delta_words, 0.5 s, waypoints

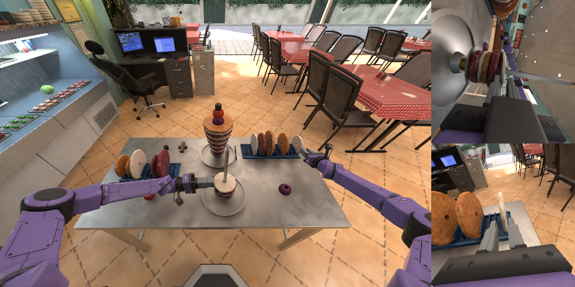R 516 616 560, -1 37 93, 100 0 1, 23. L -19 583 338, 100 0 7, 0 -100 1, 17. Base. Head 0 45. Camera 718, 0 70 71, 100 0 0

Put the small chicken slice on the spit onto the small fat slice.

R right 0 L left 15 up 1 near 2 ccw 1 B500500500
